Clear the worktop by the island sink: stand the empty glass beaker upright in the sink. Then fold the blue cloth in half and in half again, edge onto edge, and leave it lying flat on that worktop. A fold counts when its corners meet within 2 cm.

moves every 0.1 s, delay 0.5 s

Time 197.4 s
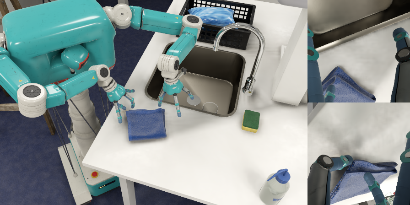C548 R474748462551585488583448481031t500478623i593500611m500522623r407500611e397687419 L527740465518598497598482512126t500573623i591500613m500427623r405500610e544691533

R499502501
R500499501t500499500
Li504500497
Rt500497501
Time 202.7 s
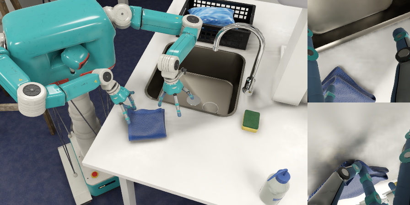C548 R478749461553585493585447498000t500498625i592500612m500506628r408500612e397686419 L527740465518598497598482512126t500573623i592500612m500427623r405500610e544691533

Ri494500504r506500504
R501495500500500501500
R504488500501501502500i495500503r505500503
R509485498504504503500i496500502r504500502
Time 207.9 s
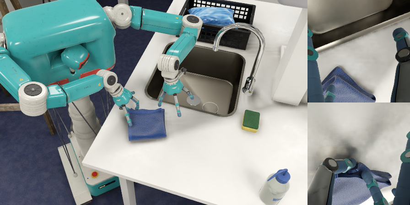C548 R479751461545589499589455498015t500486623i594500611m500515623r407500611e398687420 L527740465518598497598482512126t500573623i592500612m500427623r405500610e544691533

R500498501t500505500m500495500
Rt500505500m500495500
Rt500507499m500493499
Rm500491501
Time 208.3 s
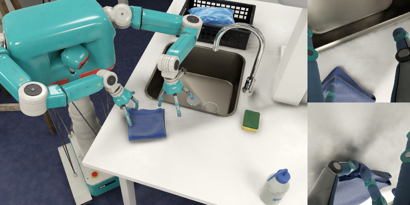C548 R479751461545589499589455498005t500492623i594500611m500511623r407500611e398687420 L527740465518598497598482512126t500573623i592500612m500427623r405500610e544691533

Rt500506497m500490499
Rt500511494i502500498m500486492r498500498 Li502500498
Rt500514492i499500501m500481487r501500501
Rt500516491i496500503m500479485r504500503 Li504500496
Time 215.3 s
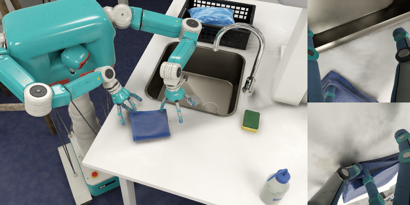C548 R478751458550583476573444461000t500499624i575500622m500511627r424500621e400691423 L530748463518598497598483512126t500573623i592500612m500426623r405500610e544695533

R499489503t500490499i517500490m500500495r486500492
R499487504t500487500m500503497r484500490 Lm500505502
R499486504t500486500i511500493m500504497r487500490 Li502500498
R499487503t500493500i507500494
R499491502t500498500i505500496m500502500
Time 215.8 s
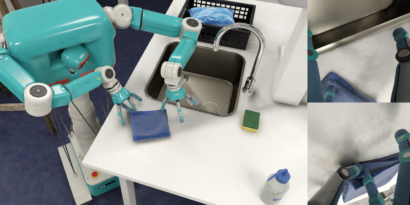C548 R478751459550583476573444461000t500499624i576500622m500511627r424500621e400691423 L530748463518598497598483513126t500573623i592500612m500427623r405500610e544694533

Rr498500499
Rr498500499 Lm500503501
Rr500500501
R499499501r501500501 L500498500
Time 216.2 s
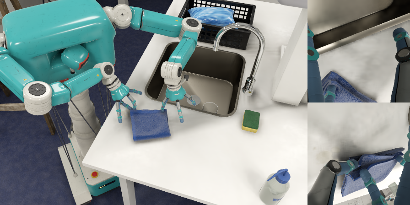C548 R478745460550583476573444461014t500486623i592500612m500513623r407500611e401688423 L530748463518598497598483512126t500573623i591500613m500428624r405500610e544694533

R496500501500496501500 L500493500m500502500
R492501501500492501500 L500487501
R488503501499488501500e489495488 L500484501m500501500
R486503501499485501500 L499485501m500498500
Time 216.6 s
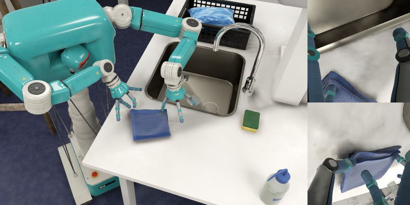C548 R478744460550583476573444461016t500485623i596500608m500515623r403500608e401688423 L530748463518598497598483512126t500573623i590500614m500428624r405500610e544694533

R488502501499486501500 L499490501m500497499
R490502501500490501500
L500498500
hold
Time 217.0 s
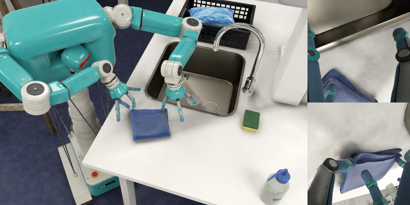C548 R476744460551583479576445465016t500485623i596500608m500515623r404500609e399688421 L530745463518598497598483512126t500573623i590500614m500430624r405500610e544693533

R500499501500500500500 Lm500499500
hold
R500499501500499500500t500496500m500505500 L501499501
R503501500500496499500t500495500 L506500506
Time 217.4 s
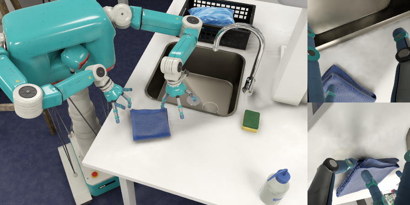C548 R471746461553584488582446481016t500485623i596500608m500515623r404500609e394686416 L530742463518598497598482512126t500573623i590500614m500428623r405500610e544691533

R506503500500493499500 L511501511
R509505500500490498500 L512504512
R510505500500489498500 L510507510
R510504499499491498500 L504509505
R509503500499493498500 L499511501
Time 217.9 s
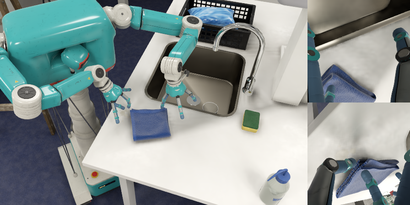C548 R471746461553584489582446482019t500484623i596500608m500516623r404500609e394686416 L531742464518598497598482512126t500573623i590500614m500427623r405500610e544691534

R508501501500495499500 L496510498
R508500500 L496507498
R508499500 L497505499
R507499500 L498504500
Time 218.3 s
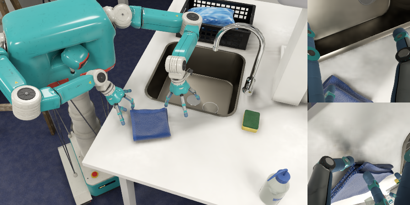C548 R475749461556583497583444494026t500480623i596500608m500519623r404500609e393687416 L535744468518598497598482512126t500573623i590500614m500427623r405500610e545690539

R504499500
hold
L500499501
L500499501
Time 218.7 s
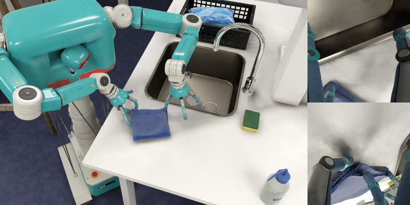C548 R479750460557582500582443499026t500480623i596500608m500519623r404500609e395687417 L534748467518598497598482512126t500573623i590500614m500427623r405500610e544693537

hold
hold
L500500501m500501500
hold
hold
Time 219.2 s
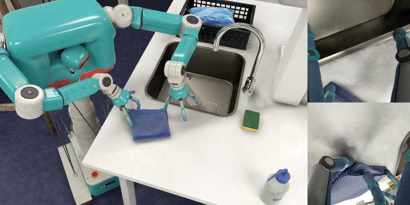C548 R481750460557582500582443499026t500480623i596500608m500519623r404500609e395688418 L534749467518598497598482512126t500573623i590500614m500427623r405500610e544693537

hold
Rt500505500m500495500
hold
Rt500505500
Rt500505500m500495500
Rt500505500m500495500 Lm500502501
Rt500505500m500495500
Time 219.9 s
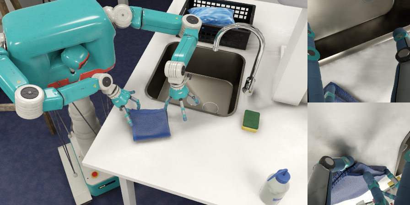C548 R480750460557582500582443499026t500481623i596500608m500519623r404500609e395688418 L534750467518598497598483512126t500573623i590500614m500427623r405500610e544693538

Rt500505500m500495500
Rt500505500m500495500
Rt500505500m500495500
Rt500505500m500494500
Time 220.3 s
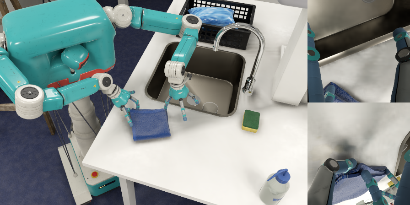C548 R480750460557582500582443499012t500488623i596500608m500513623r404500609e395688418 L534750467518598497598483512126t500573623i590500614m500427623r405500610e544693538

Rt500506500m500493501
Rt500507499m500491501
Rm500490499 Lm500502501
Rt500509495m500486494
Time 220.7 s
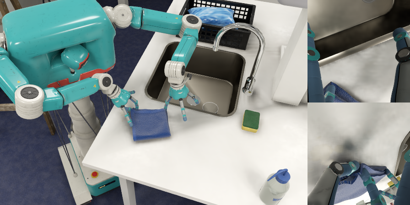C548 R480750460557582500582443499003t500493624i596500608m500509624r404500609e395688418 L534750467518598497598483512126t500573623i590500614m500427623r405500610e544693538

Rt500513493i497500503m500479490r502500502
Rt500516491i494500505m500477488r506500505
hold
Ri494500504r506500505
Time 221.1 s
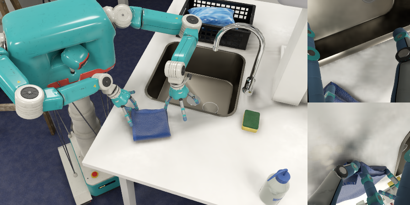C548 R480750460557582500582443499000t500494626i596500608m500508628r404500609e395688418 L534750467518598497598483512126t500573623i590500614m500427623r405500610e544693538

Ri495500504r505500504
Ri494500504r505500504
Ri494500504
Rr503500502 Lm500503501
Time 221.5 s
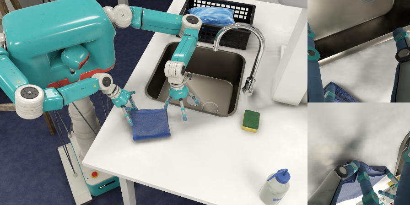C548 R480750460557582500582443499000t500493626i592500612m500505627r408500612e395688418 L534750467518598497598483512126t500573623i590500614m500427623r405500610e544693538

Ri495500503 Li504500497
R499498501500502500500i495500503
R497497501500505500500r502500501 Lm500502501
R496497500500508500500i497500502 Li503500497
